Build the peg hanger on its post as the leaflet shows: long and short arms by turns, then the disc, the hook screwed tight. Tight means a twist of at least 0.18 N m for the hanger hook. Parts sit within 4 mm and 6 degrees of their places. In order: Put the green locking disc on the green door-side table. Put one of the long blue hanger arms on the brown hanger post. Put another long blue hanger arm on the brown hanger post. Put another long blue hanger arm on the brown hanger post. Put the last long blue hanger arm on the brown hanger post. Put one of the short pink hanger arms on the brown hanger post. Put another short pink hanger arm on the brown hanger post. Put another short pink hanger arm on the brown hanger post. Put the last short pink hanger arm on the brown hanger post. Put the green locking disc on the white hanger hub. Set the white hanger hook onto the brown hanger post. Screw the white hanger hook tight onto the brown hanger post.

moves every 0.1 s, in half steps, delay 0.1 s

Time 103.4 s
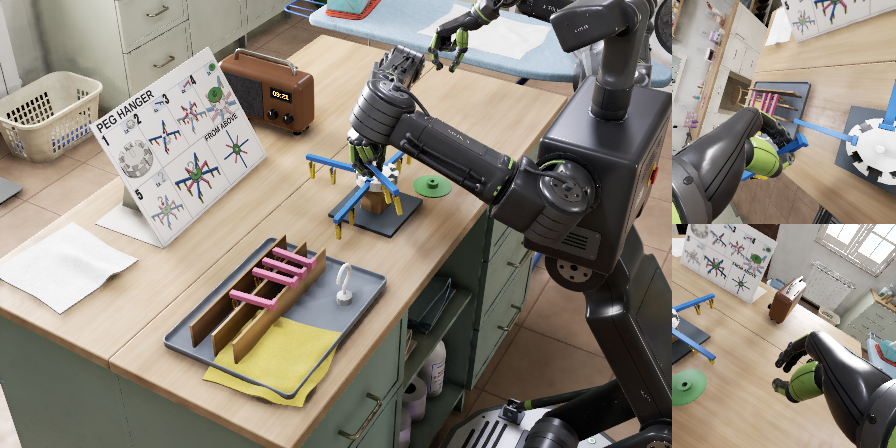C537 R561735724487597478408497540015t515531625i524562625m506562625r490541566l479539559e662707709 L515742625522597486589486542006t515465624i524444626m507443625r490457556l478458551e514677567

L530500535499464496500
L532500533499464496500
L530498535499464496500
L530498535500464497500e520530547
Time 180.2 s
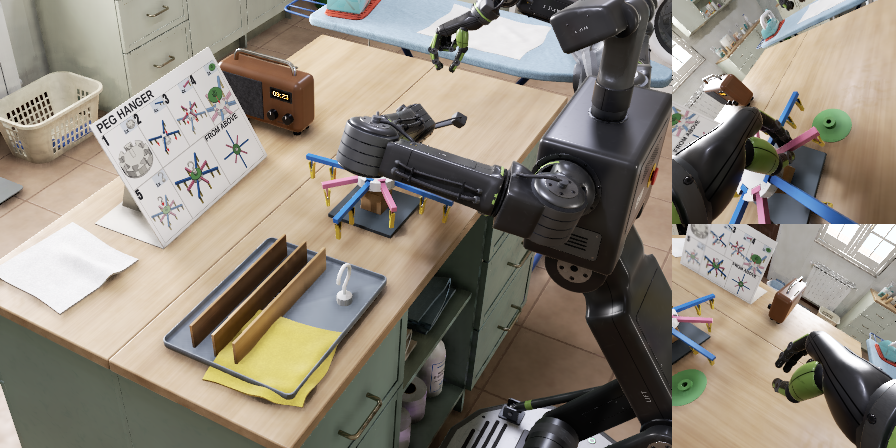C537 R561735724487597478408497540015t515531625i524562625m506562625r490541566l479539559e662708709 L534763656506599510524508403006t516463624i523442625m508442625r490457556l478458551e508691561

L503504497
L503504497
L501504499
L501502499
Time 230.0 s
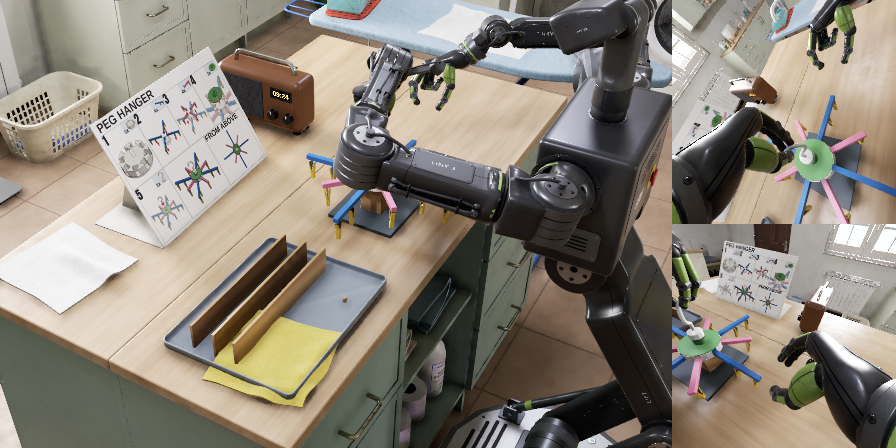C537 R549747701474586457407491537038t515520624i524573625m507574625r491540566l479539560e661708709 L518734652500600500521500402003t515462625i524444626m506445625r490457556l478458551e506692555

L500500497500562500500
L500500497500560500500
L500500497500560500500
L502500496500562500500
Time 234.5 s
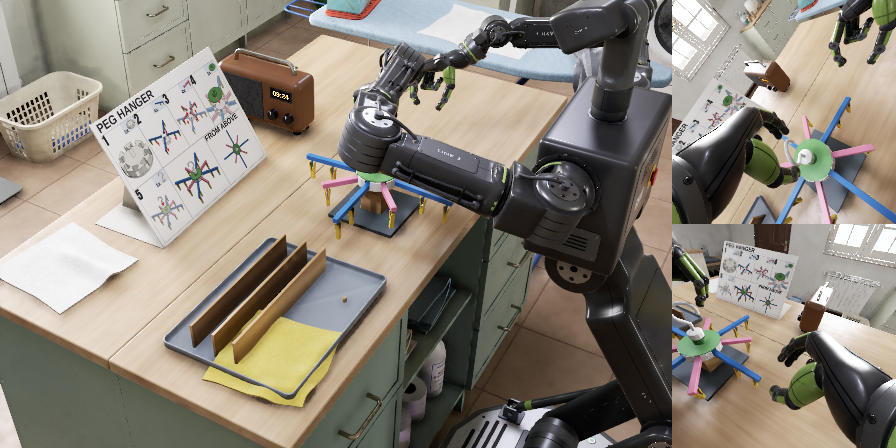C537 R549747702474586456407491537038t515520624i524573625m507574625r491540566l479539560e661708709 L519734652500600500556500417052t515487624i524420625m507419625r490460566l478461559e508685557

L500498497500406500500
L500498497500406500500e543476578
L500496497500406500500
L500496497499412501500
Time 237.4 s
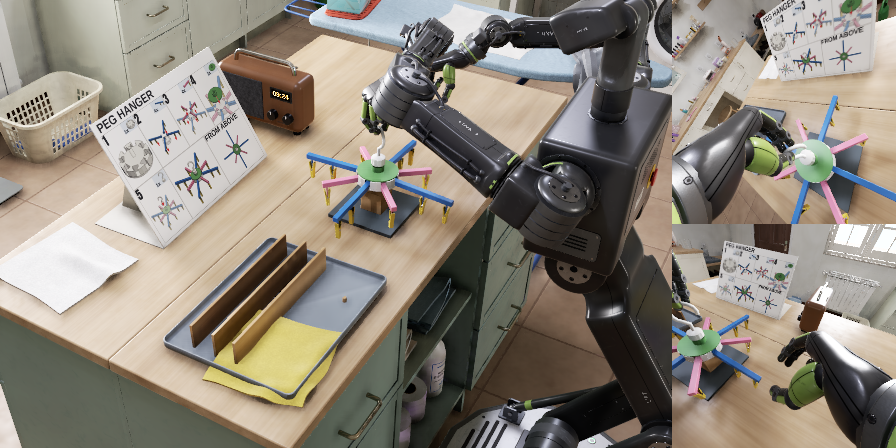C537 R549747702474586456407491537038t515520624i524573625m507574625r491540566l479539560e661708709 L518734652499600500595501531003t515464624i524445626m506446625r490460562l479461556e524681586

Lr500500497l500500498
L502498496500504500500
L502498496500508500500r500499497l500500498
L500498497500518500500
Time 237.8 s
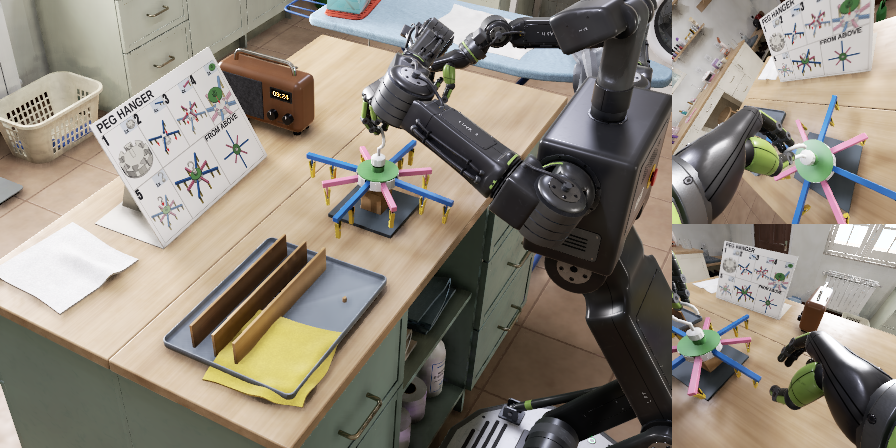C537 R549747702474586456407491537038t515520624i524573625m507574625r491540566l479539560e661708709 L518734652499600500596501529003t516464624i524445626m506446625r490460559l479461554e524681585

L501498499500530500500
L501500499500544500500m500503499r499499499l500499499
L501500499501556499500
L502500496501564499500
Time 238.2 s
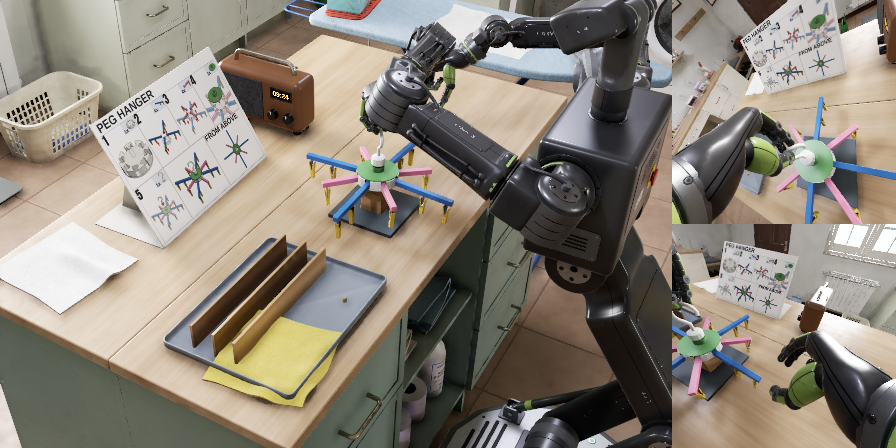C537 R549747702474586456407491537038t515520624i524573625m507574625r491540566l479539560e661708709 L518734653499600500600501503003t516464624i524445626m506446625r490459557l479460552e521680581

L502500496500566500500r500499499l500499499e470502448
L502500496500566500500
L502500496500566500500
L502500496500566500500
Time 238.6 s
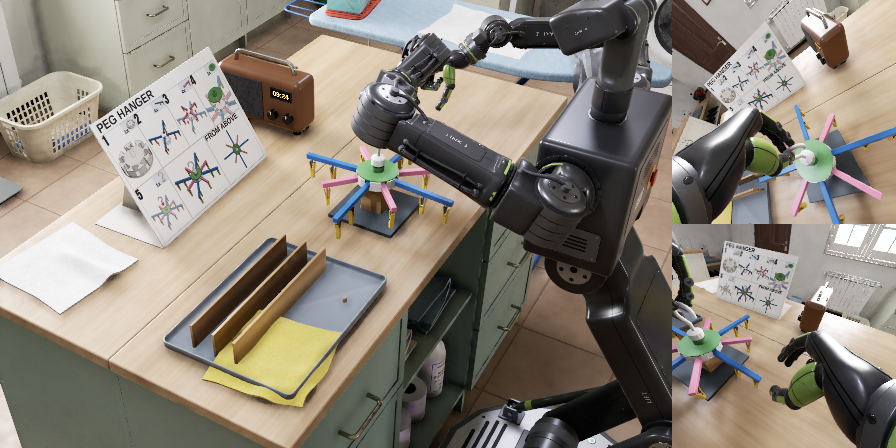C537 R549747701474586456407491537038t515520624i524573625m507574625r491540566l479539560e661708709 L518734652499600500589501455003t516464624i524445626m506446625r490458556l478459551e515681570

L502502496499566499500e476518454
L502502496499566499500
L502502496501566499500
L502500496501566499500
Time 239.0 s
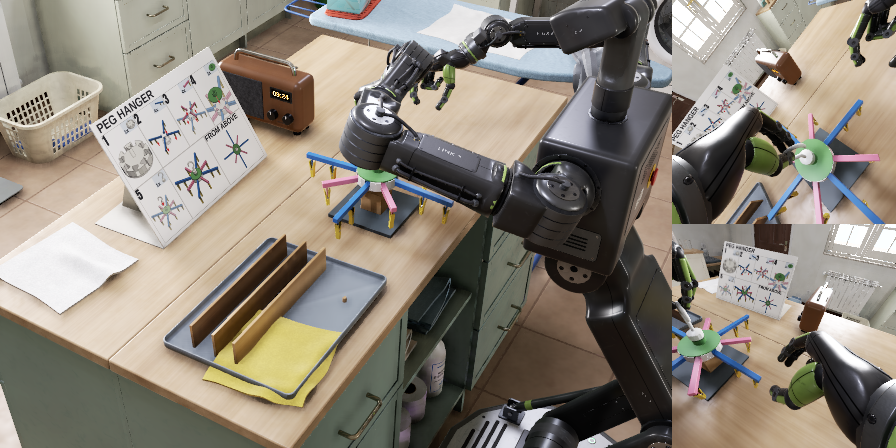C537 R549747702474586456407491537038t515520624i524573625m507574625r491540566l479539560e661708709 L519734652499600500557500418003t516464624i524445626m506447625r490458556l478459551e509685559

L499500496500564500500
L499500496500566500500
L500500497499566499500
L499500496499566499500
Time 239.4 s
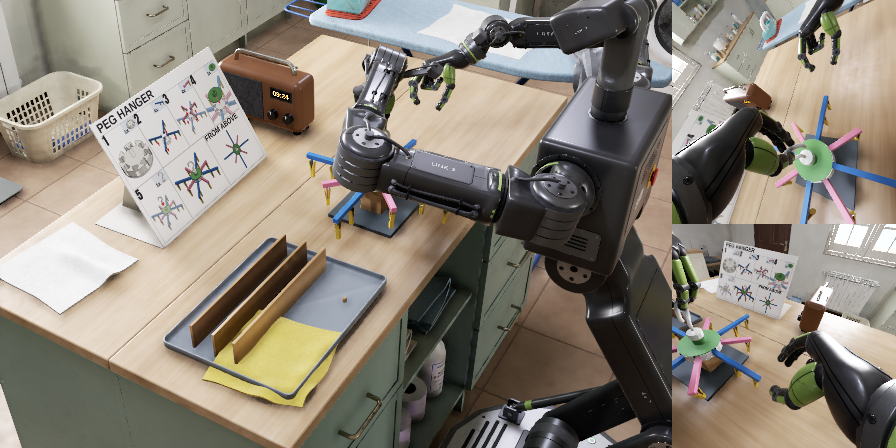C537 R549747702474586456407491537038t515520624i524573625m507574625r491540566l479539560e661708709 L518734652500600500511500401003t516464624i524445626m506447625r490458556l478459551e506692554

L499500496500566500500e498532516
L499500496500568500500
L502500496500566500500
L502500496500566500500
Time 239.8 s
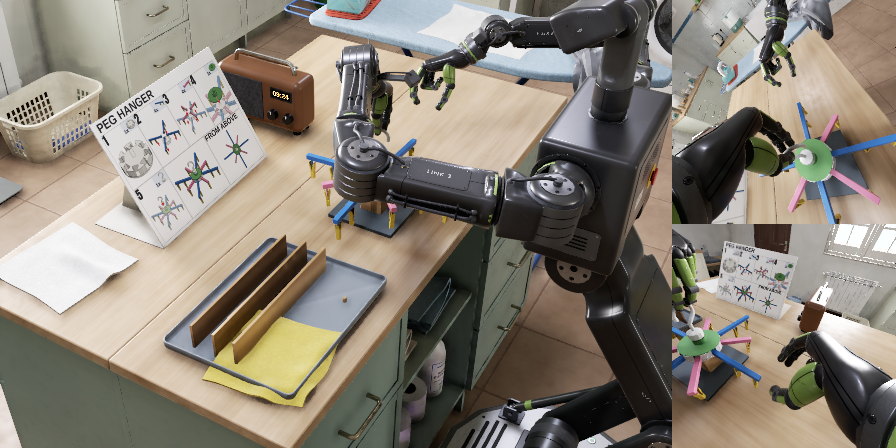C537 R549747702474586457407491537038t515520624i524573625m507574625r491540566l479539560e661708709 L518734652500600500462500407003t516464624i524445626m506447625r490458556l478459551e505699556

L502500496500568500500
L502500496500566500500i498506498m500502499r500499499
L500500497500566500500e525498564
L500500497499562501500
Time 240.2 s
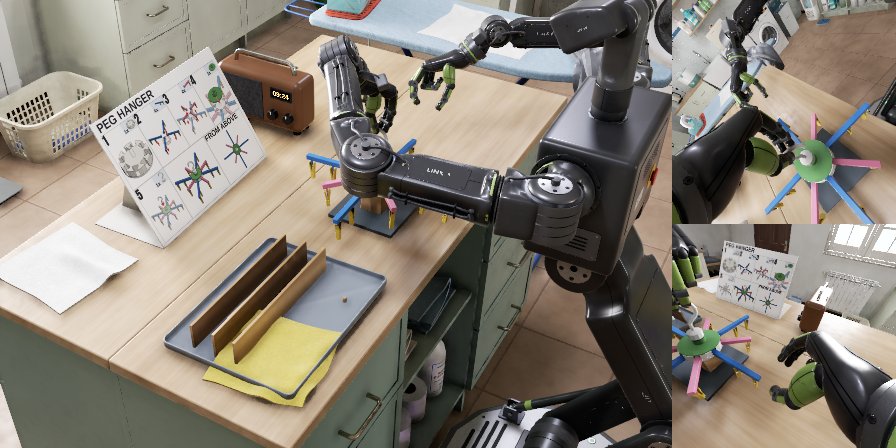C537 R549747702474586457407491537038t515520624i524573625m507574625r491540566l479539560e661708709 L518734652501600500423501437003t516464624i524445626m506447625r490457556l478459551e508704566

L500500497499550501500
L499500496500536500500
L499498496501524501500
L499498496500512503500
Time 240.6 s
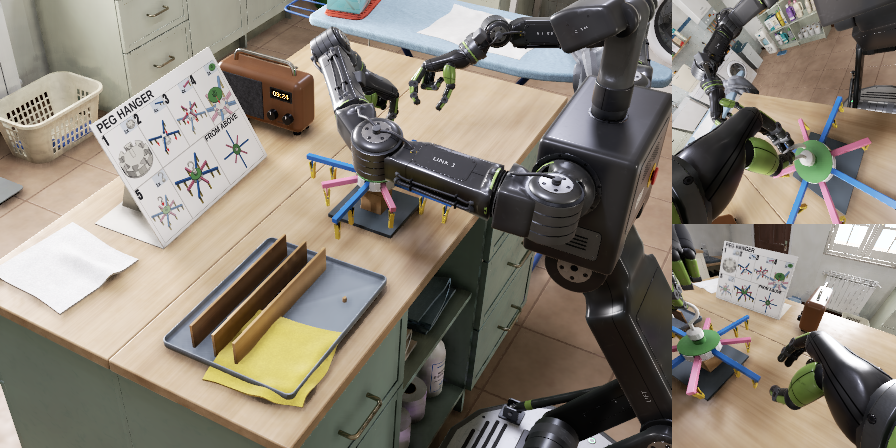C537 R550747702474586456407491537038t515520624i524573625m507574625r491540566l479539560e661708709 L518734652501600500406501466003t516464624i523445626m506447625r490457556l478459551e513703578

L499500496499504501500
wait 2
Lt499494498i499505498
Lt500498500i500502500m500501500
Lt500501500i500499500m500499500
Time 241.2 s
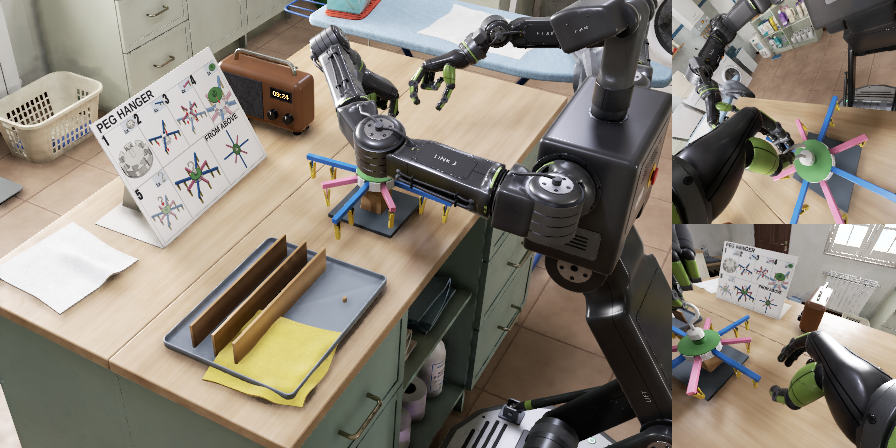C537 R549747701474586457407491537038t515520624i524573625m507574625r491540566l479539560e661708709 L518734652501600499405500470003t516464624i523445626m506446625r490457556l478459551e514702580

Lt500503500i500497500m500497500
Lt500505500i500494500m500495500
Lt500517500i500484499m500484499r500502504l500500503
Lt500521500i499480498m500477500r500501503l500501503
Lt499516500i500481499m500480500r500502507l501502506
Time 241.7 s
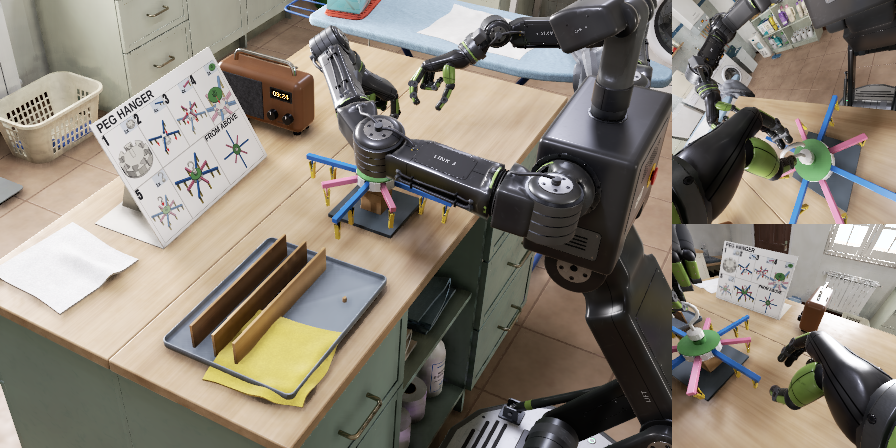C537 R549747702474586456407491537038t515520624i524573625m507574625r491540566l479539560e661708709 L518735652500600499405500470026t516475625i524433626m507435625r490458558l478459552e514702580

Li500490500r500501504l500501504
Ll500500503
Lr500500502l500500502
Lr500500502
Lr500500502
L502498496500490500500r500500502l500500501
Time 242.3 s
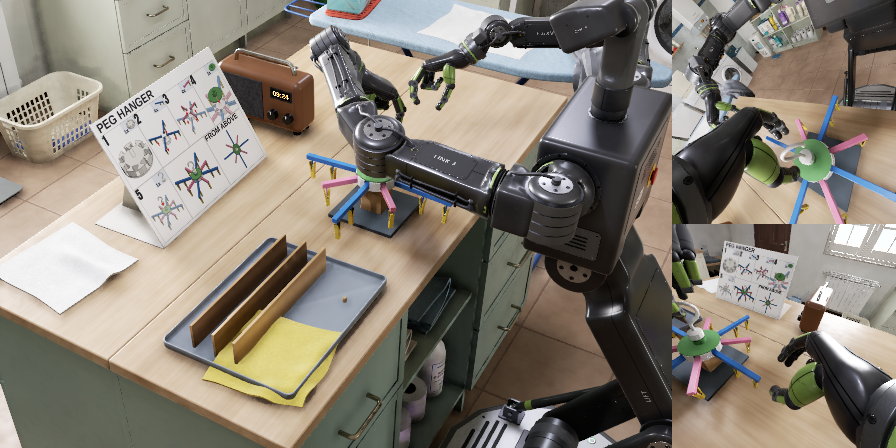C537 R549747702474586456407491537038t515520624i524573625m507574625r491540566l479539560e661708709 L518735652500600499405500470053t515487624i523419625m507420625r490460564l478460558e514702579

L503498497501478501500r500500502
L502498496501458501500l500501501
L502498496501438499500e469502441
L500498497501422499500
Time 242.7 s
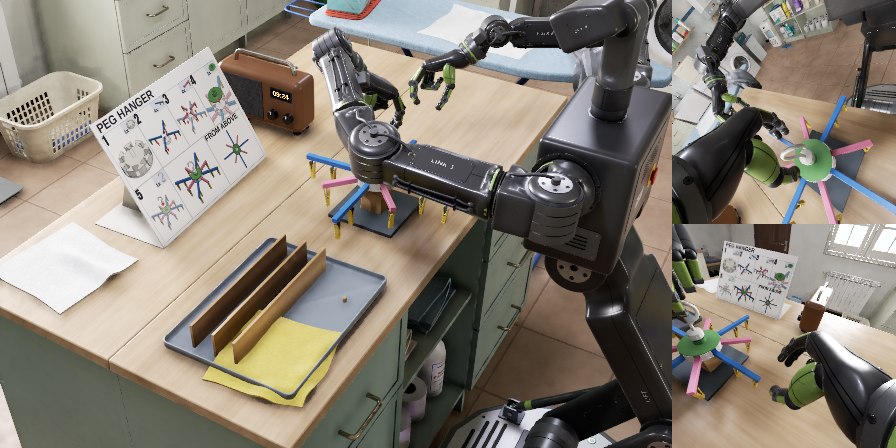C537 R549747702474586456407491537038t515520624i524573625m507574625r491540566l479539560e661708709 L518735652499600499411499454053t515487624i523419625m507420625r490460566l478461559e511703574

L500498497501412501500
L503498497501408501500e482476434
L503496497501408499500
L503496497501410499500
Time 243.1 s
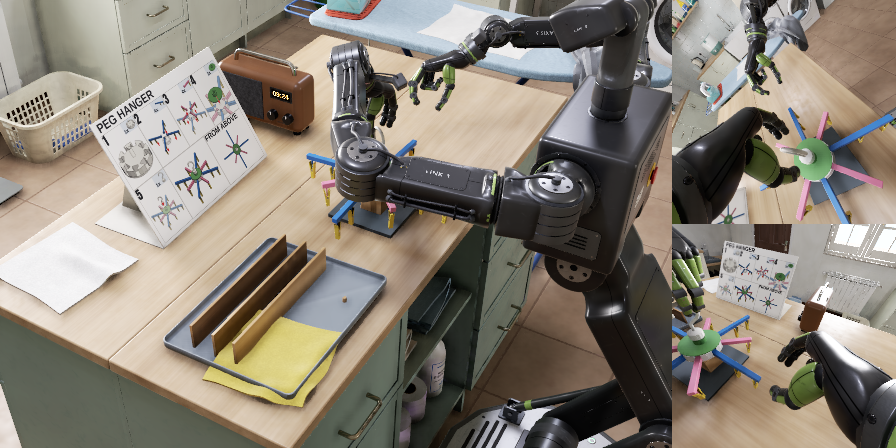C537 R549747701474586456407491537038t515520624i524573625m507574625r491540566l479539560e661708709 L518735652499600499456499410053t515487624i523419625m507420625r490460566l478461560e506700559

L501496499503410500500e505444482
L501498499501410499500
L500498497501410499500
L500498497500410500500
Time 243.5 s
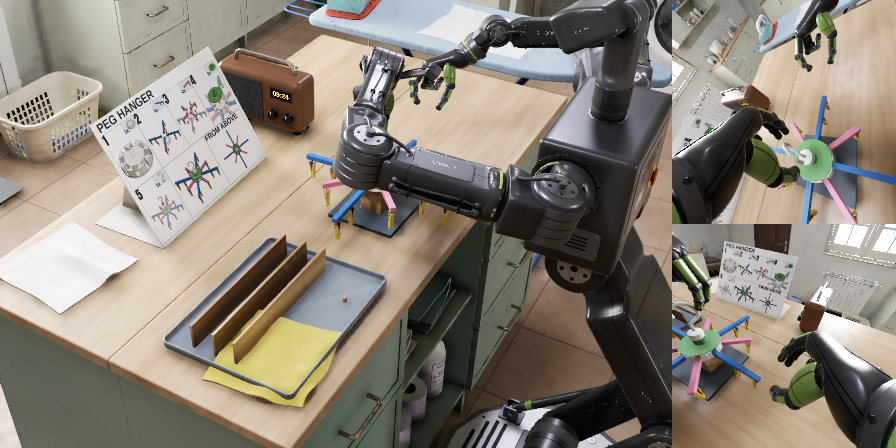C537 R549747701474586456407491537038t515520624i524573625m507574625r491540566l479539560e661708709 L518735652500600500522500402053t515487624i523419625m507420625r490460566l478461560e507689554

L500496497500408500500e530458552
L503496497500406500500
L504498496500408500500
L503498497500408500500e542478579
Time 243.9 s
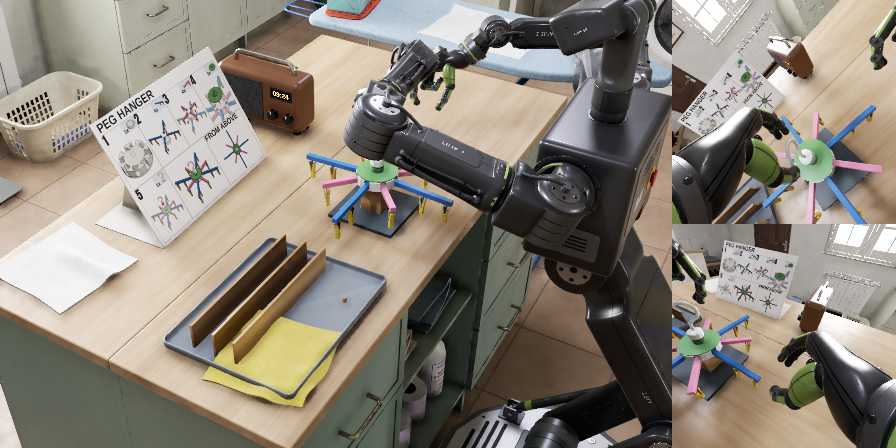C537 R549747702475586456407491537038t515520624i524573625m507574625r491540566l479539560e661708709 L518735652500600500579500438053t515487624i523419625m507420625r490460566l478461560e512681563

L500500497499406501500
L500498497499414501500
L502500496500424500500t500496500i500503500m500504500e532524563
L503498497500444500500t500488500i500512500m500512500
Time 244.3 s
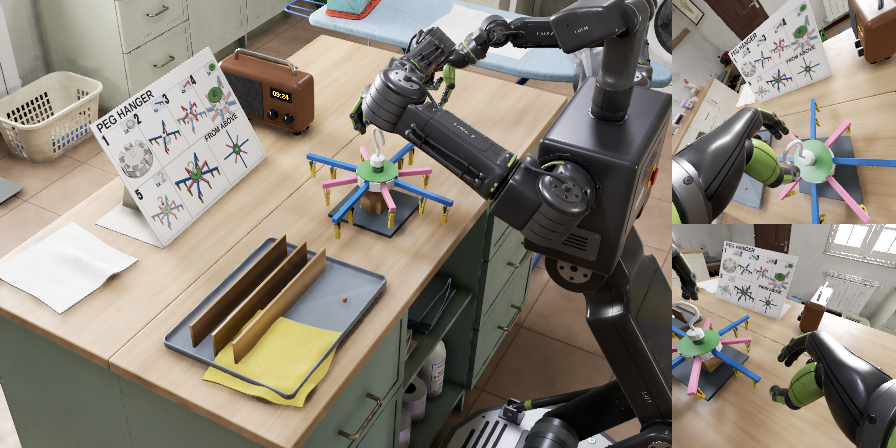C537 R549747702474586457407491537038t515520624i524573625m507574625r491540566l479539560e661708709 L518735652499600501600501493053t515487624i523419625m507420625r490460566l478461560e520678579

L503500497499466499500t500488500i500512500m500512500
L502498496499484499500t500498500i500501500m500501500
L502500496500494500500t501493499i500503499m500503499r500500498l501499498
Lt500501500i500501500m500501500r499500500l501500500
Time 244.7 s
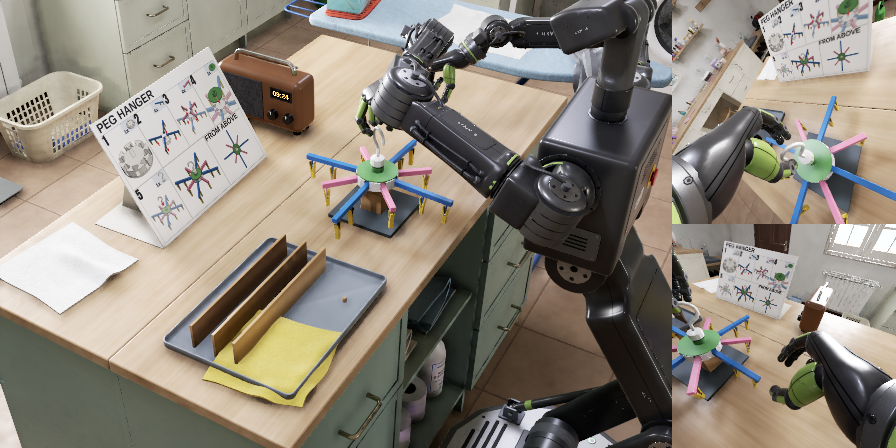C537 R549747702474586457407491537038t515520624i524573625m507574625r491540566l479539560e661708709 L518735653499600500595501530032t515477625i523430626m507430625r490460566l478461560e524682585

Lt501495499i500505499m500505499r500500499l501500500
Lt500497500i500504500m500504500r500500501l500500501
Lt500496500i500504500m500504500
Li500503501m500504501
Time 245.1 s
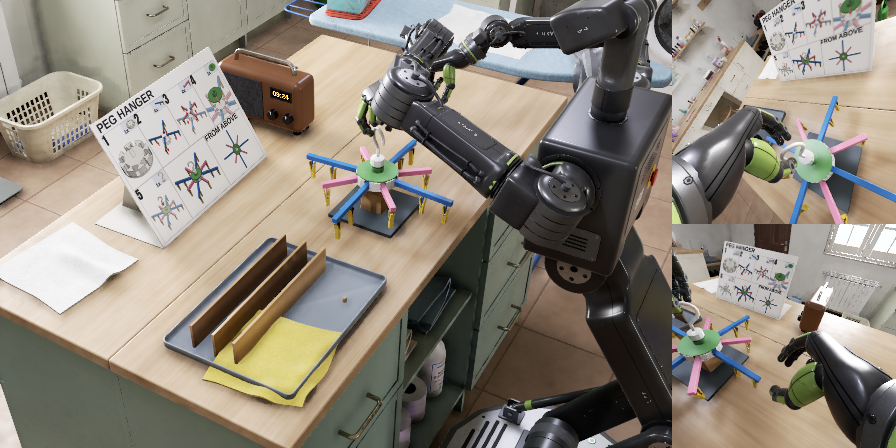C537 R549747701474586457407491537038t515520624i524573625m507574625r491540566l479539560e661708709 L518735653499600500595501530026t515474624i523433625m507433625r490460565l479461559e524682586

Lt500497500i500504500m500504500
Lt500496500i500505500m500505500
Li500506500m500505500
Lt500497500i500505500m500505500
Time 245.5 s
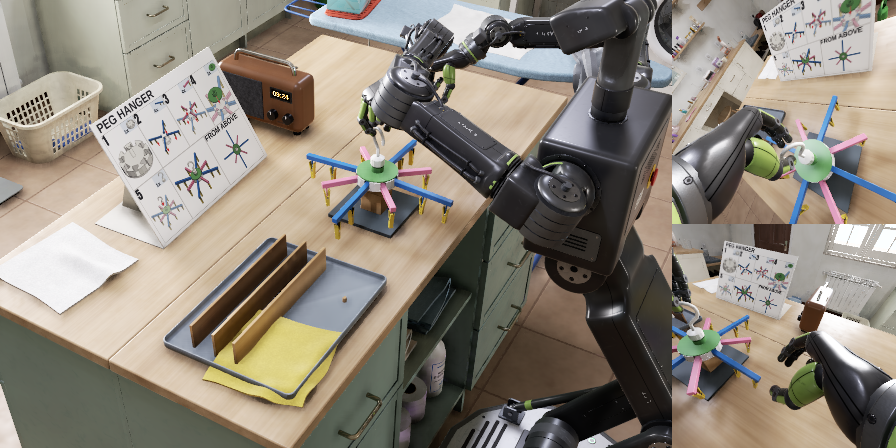C537 R549747702474586456407491537038t515520624i524573625m507574625r491540566l479539560e661708709 L518735653499600500595501530017t515470624i523437625m507438625r490460566l479461559e524682586

Lt500496500i500505500m500505500
Li500502500m500505500
Lt499496500i500500499m500505500
Lt499496500m500505500
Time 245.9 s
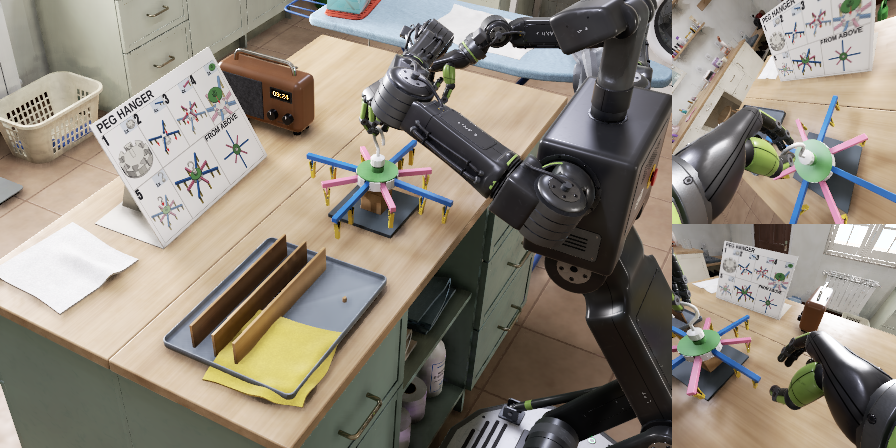C537 R549747702474586456407491537038t515520624i524573625m507574625r491540566l479539560e661708709 L518735653499600500595501530008t516465624i524442626m507444625r490460566l479461559e524682586

Lt500496500m500500499
Lt500498499i500502500m499502498
Lt501494497i499504499m499505497r500500498l500500498
Lt501493497i499505499m499507497r500500497
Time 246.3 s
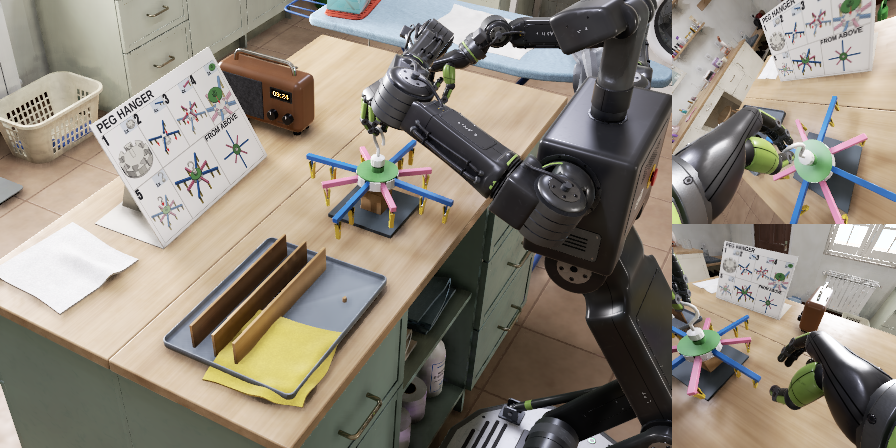C537 R549747702474586456407491537038t515520624i524573625m507574625r491540566l479539560e661708709 L518735653499600500595501530005t515463624i524442625m506445625r490460566l479461559e524682586

Lm500506498l501500497
Lr500500497
Lr500500497l501499498
Lt500493498l500500498
Lr500500497l500500498
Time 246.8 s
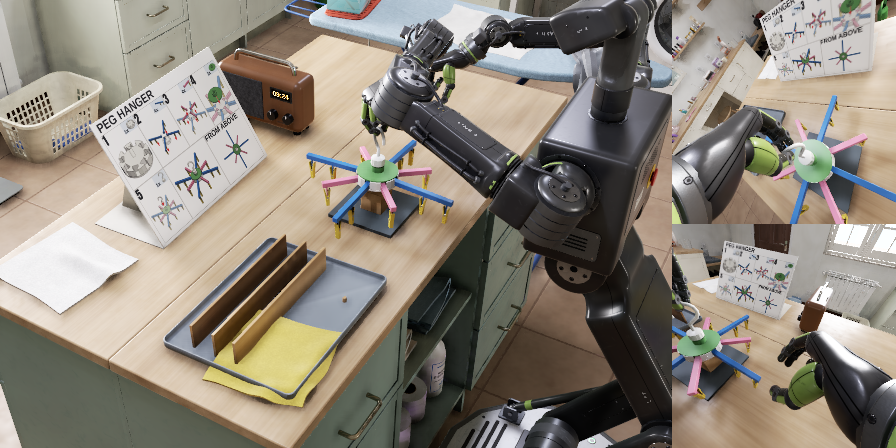C537 R549747702474586457407491537038t515520624i524573625m507574625r491540566l479539560e661708709 L518735653499600500595501530003t515463624i523443625m507446625r490460562l479461556e524682586

hold
L502496496500504500500r500499497l500499498
L502496496500510500500
L502496496500522500500
L502498496500534500500m499504498r500499498l500499498
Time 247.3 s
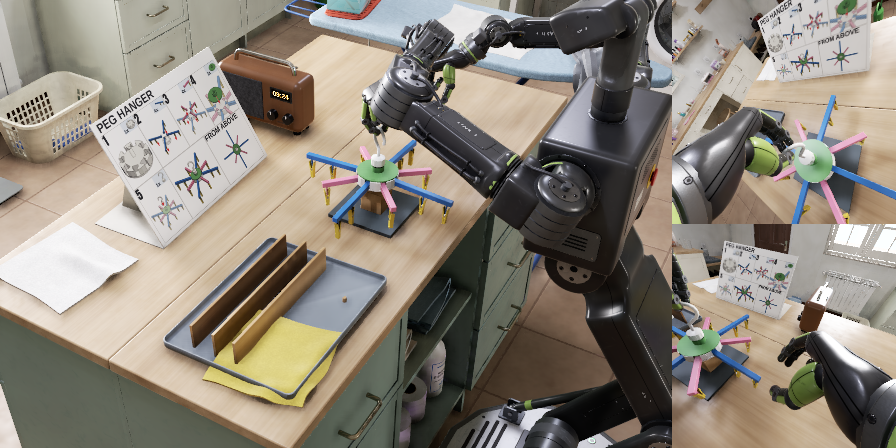C537 R549747702474586456407491537038t515520624i524573625m507574625r491540566l479539560e661708709 L518735653499600500596501527004t515463624i523443625m507447625r490459558l479460553e523681585

L502498496500548500500
L499498496501558499500
L499498496501564499500r499499499
L500496497500566500500
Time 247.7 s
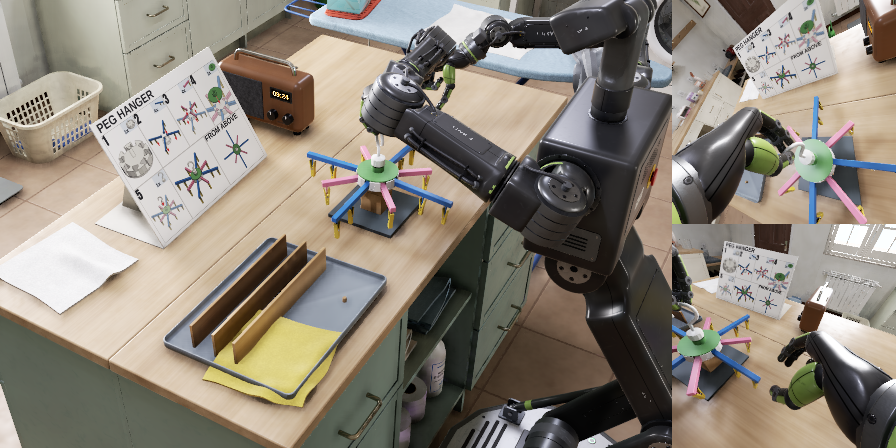C537 R549747702474586456407491537038t515520624i524573625m507574625r491540566l479539560e661708709 L519735652499600500600501499004t516463624i523443625m506447625r490458556l478459551e518681577

L503496497500566500500
L503496497500566500500e475510450
L502496496500566500500
L502496496500566500500
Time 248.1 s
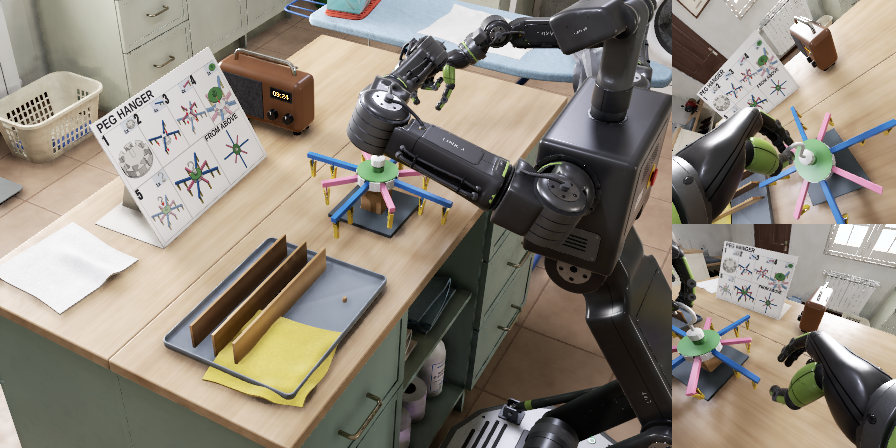C537 R549747701474586456407491537038t515520624i524573625m507574625r491540566l479539560e661708709 L518735652499600500584501446004t516463624i523443625m506447625r490458556l478459551e512683566

L502496496501566499500
L499496496501566499500
L499496496500566500500t498493498m500503499r500499500e485524470
L502496496500566500500
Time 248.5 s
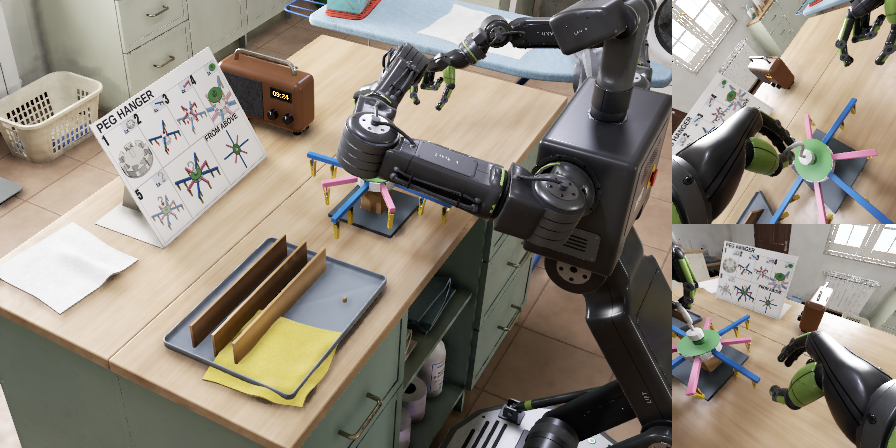C537 R549747701474586456407491537038t515520624i524573625m507574625r491540566l479539560e661708709 L518735652500600500548500412004t516463624i523443625m506447625r490458556l478459551e507689557

L502496496500566500500
L500498497500566500500
L500498497500566500500
L500498497500566500500
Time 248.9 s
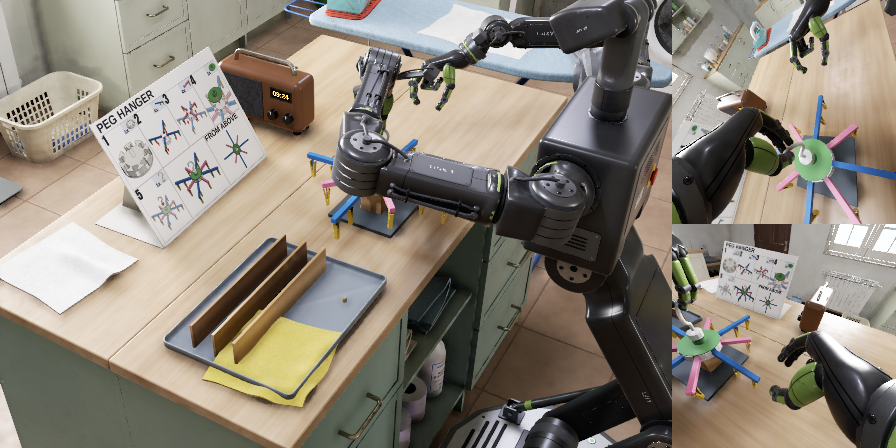C537 R549747702474586456407491537038t515520624i524573625m507574625r491540566l479539560e661708709 L518735652500600500501500400004t515464624i523443625m506447626r490457556l478459551e505695553

L500498497500566500500
L503498497500568500500
L502498496500568500500
L502498496500566500500
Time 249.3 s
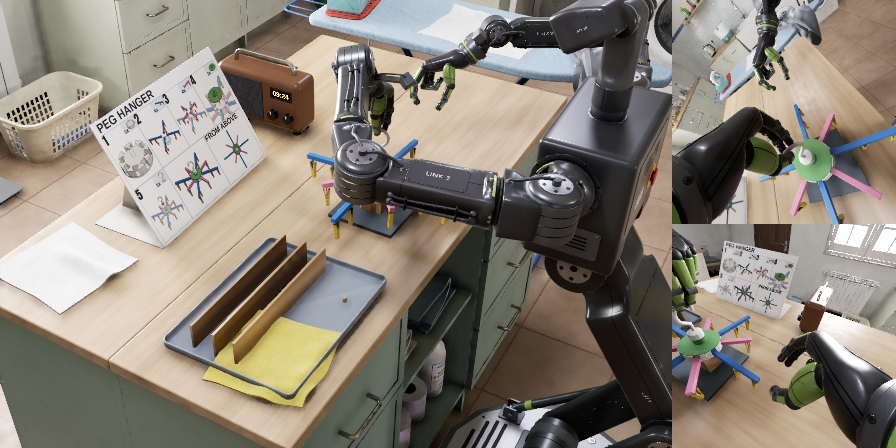C537 R549747702474586457407491537038t515520624i524573625m507574625r491540566l479539560e661708709 L518735652500600500459500409004t515464624i523443625m506447626r490457556l478459551e506702559

L500498497500566500500e522500559
L500498497500566500500
L500498497499558501500
L500498497500546500500
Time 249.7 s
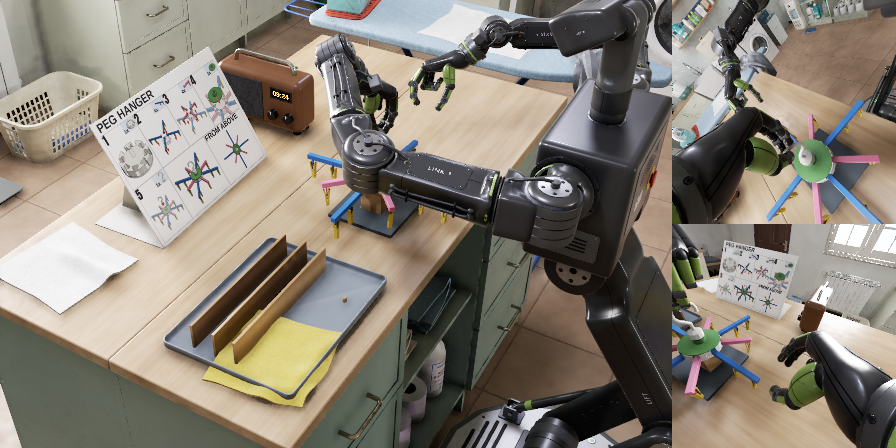C537 R549747702474586457407491537038t515520624i524573625m507574625r491540566l479539560e661709709 L518735652501600500420500440004t515463624i523443625m506447626r490457556l478459551e510704571

L502498496500532500500
L502498496501520501500
L502498496500510503500
hold
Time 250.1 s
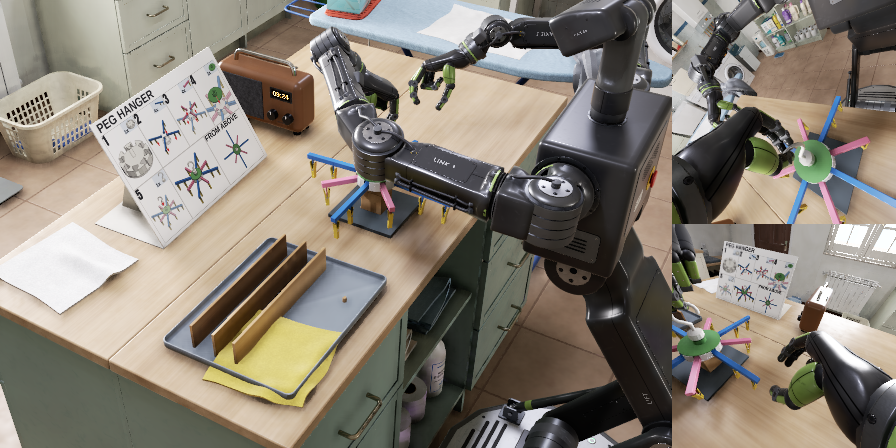C537 R549747702474586457407491537038t515520624i524573625m507574625r491540566l479539560e661709709 L518735652501600500405501468004t515463624i523443625m506447626r490457556l478459551e514703579

L500498497500500500500
hold
Lt498494498m500502499
Lt499498499i500502499m500501499
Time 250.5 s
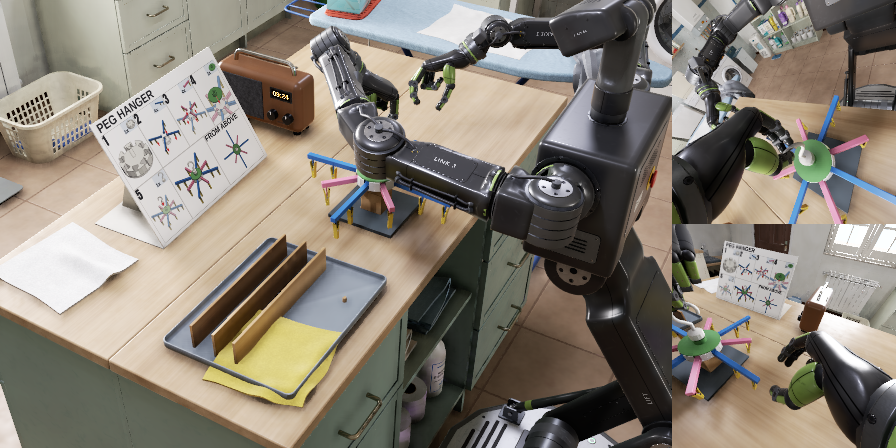C537 R549747701474586457407491537038t515520624i524573625m507574625r491540566l479539560e661709709 L518735652500600499405500470004t515463624i523443625m506447626r490457556l478459551e514703579

Lt500501500i500499500m500499500
Lt500503500i500497500m500497500
Lt500505500i500495500m500495500
Lt500514500i500486500m500483500r500502503l500500502
Lt500521500i500479500m500479500r500503504l500501503
Lt500517500i500484500m500480500r500502506l501502506
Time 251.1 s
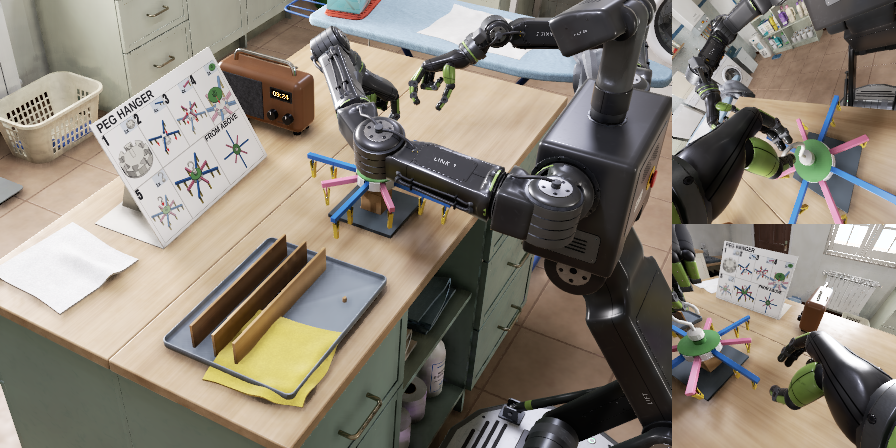C537 R549747702474586456407491537038t515520624i524573625m507574625r491540566l479539560e661709709 L518735652500600499405500470017t515470624i523436625m506440626r490458557l478459551e514703579

hold
Ll500500503
Lr500500502l500500502
Lr500500502l500500502
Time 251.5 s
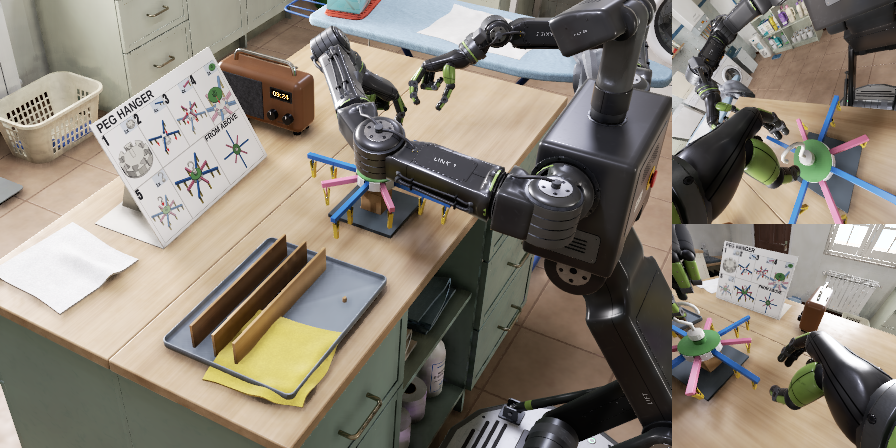C537 R549747702474586456407491537038t515520624i524573625m507574625r491540566l479539560e661709709 L518735652500600499405500470052t515487624i524420625m506420626r490460563l478460558e514703579

Lr500500502
L500498497500492500500r500500502
L500496497500480500500l500500501
L500496497500460500500
L502498496500442500500
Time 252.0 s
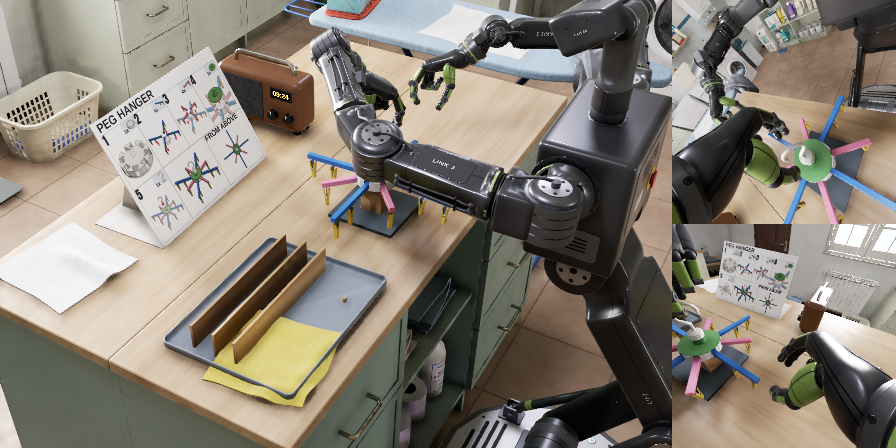C537 R549747702474586456407491537038t515520624i524573625m507574625r491540566l479539560e661709709 L518735653500600499409500460052t515487624i524420625m506420626r490460566l478461559e513703578

L500498494501424501500e468502428
L502498496501412501500
L502496496501406499500e479476432
L503494497501406499500
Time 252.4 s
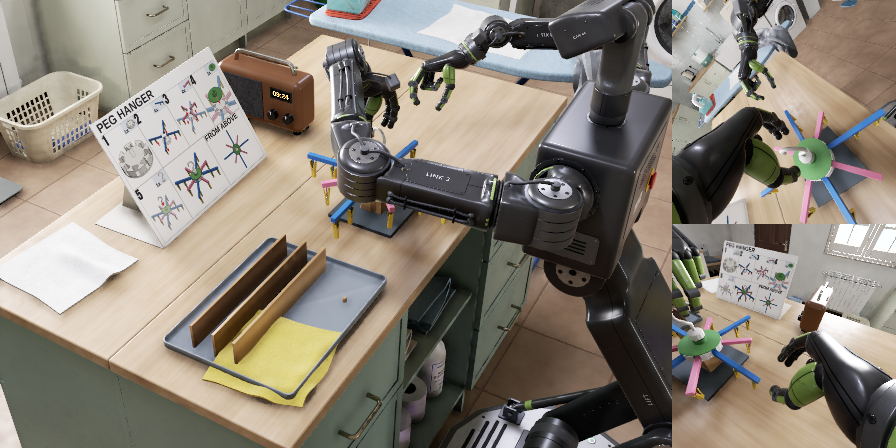C537 R549747701474586456407491537038t515520624i524573625m507574625r491540566l479539560e661710709 L518735652500600499447499415052t515487624i524420625m506420626r490460566l478461560e507704563

L503496497503406500500
L501498499501408501500
L500498497501410499500
L500498497501410499500
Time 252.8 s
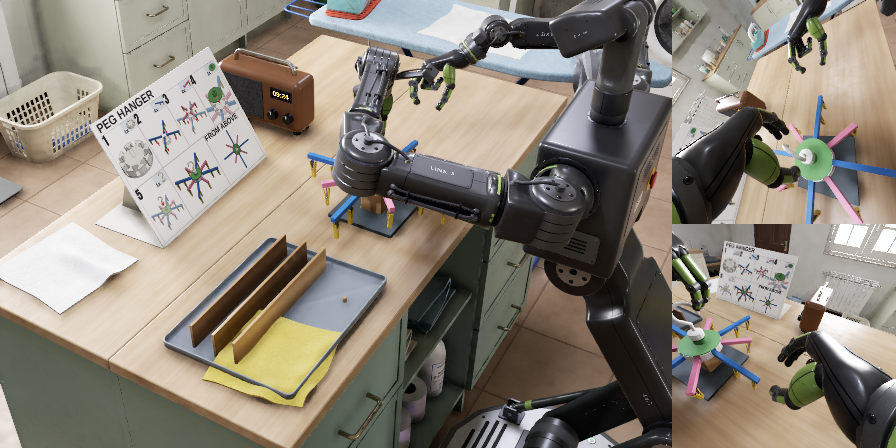C537 R549747701474586456407491537038t515520624i524573625m507574625r491540566l479539560e661709709 L518735652499600500505500400052t515487624i524420625m506420626r490460566l478461560e506694554

L500496497500408500500e520452536
L501496499500406500500
L501496499500404500500e534460565
L500500497500404500500
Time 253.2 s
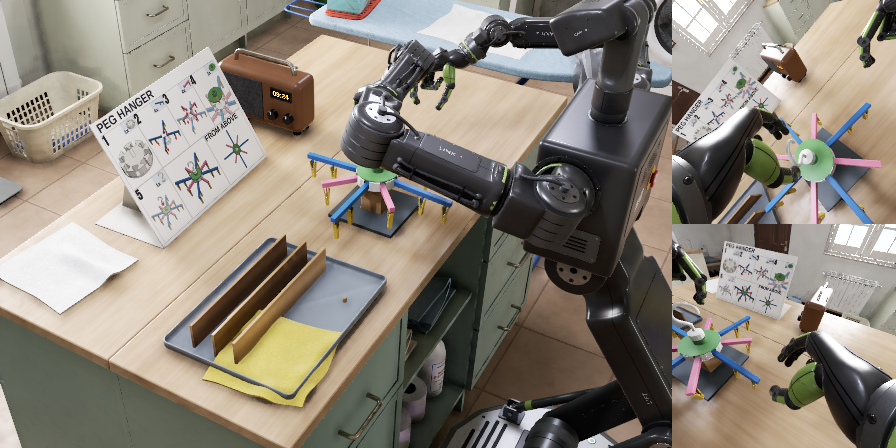C537 R549747701474586456407491537038t515520624i524573625m507574625r491540566l479539560e661709709 L518734652500600500573500432052t515487624i524420625m506420626r490460566l478461560e510684560

L500496497500404500500
L502496496500404500500e549488581
L502496496499410501500
L503498497499420501500t500499500i500501500m500502499
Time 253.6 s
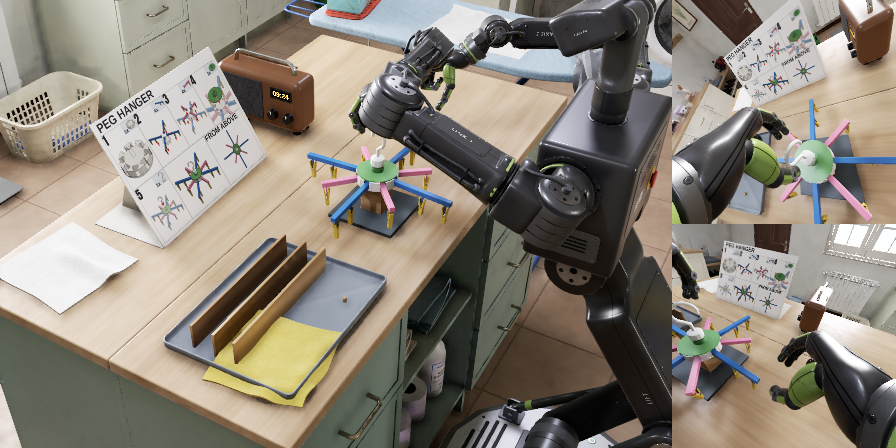C537 R549747702474586457407491537038t515520624i524573625m507574625r491540566l479539560e661709709 L518734652499600501600501496052t515487624i524420625m506420626r490460566l478461560e518680575

L503498497499440499500t500488500i500512500m500513500
L502500496499462499500m500512500
L502498496500480500500t500492500i500507500m500506500
L502498496500492500500t500496499m500501499l501500499
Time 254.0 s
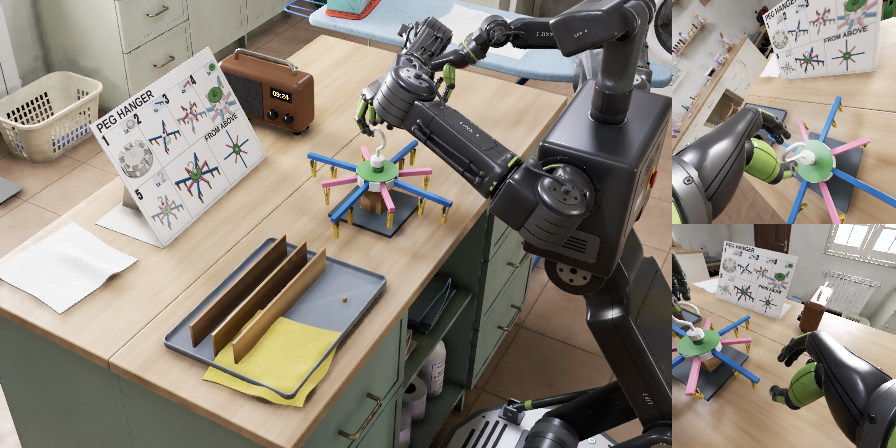C537 R549747702474586456407491537038t515520624i524573625m507574625r491540566l479539560e661709709 L518734652499600500594501535032t515477624i524431625m506431626r490460566l478461560e525681586

Lt500498500i500502500m500502500l501500500
Lt500501500i500501500m500501500
Lt500497499i500503499m500503499r500500499l500500499
Lt500496500i500505500m500505500r500500501l500501500
Lt500497500i500504500
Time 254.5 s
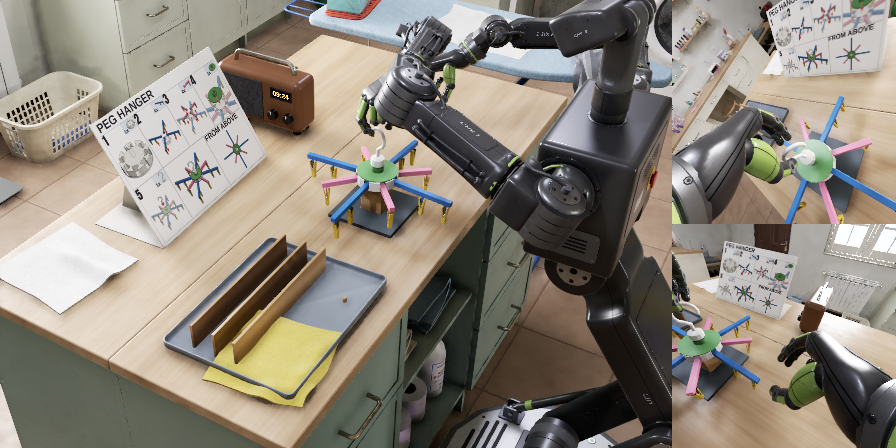C537 R549747702474586457407491537038t515520624i524573625m507574625r491540566l479539560e661709709 L518734652499600500593501537027t515474624i524433625m506433625r490460565l479461559e525682587

Lt500498501r500500501l500500501
Lt500497500i500504500m500505500
Li500504500m500505500
Lt500496500i500504500m500505500
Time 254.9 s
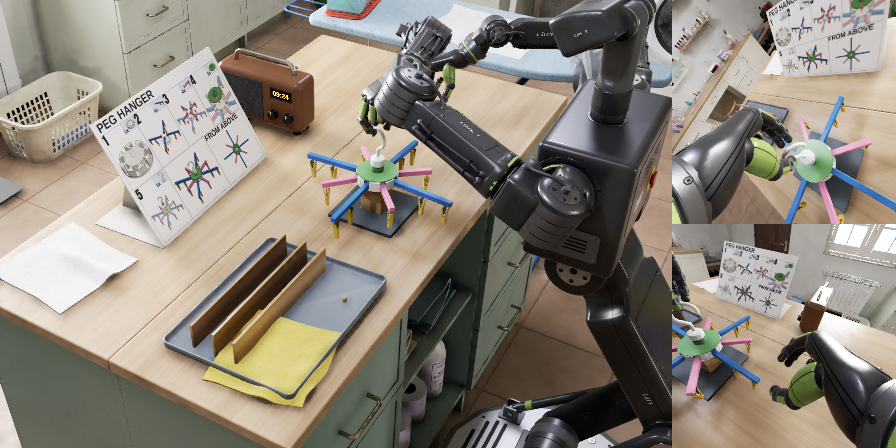C537 R549747702474586456407491537038t515520624i524573625m507574625r491540566l479539560e661709709 L518734652499600500593501537018t516471624i524438625m506439625r490460566l479461560e525682587

Li500504500m500505500
Lt499497500i500504500m500505500
Lt499496500i500504500m500505500
Lt500496500i500501500m500505500
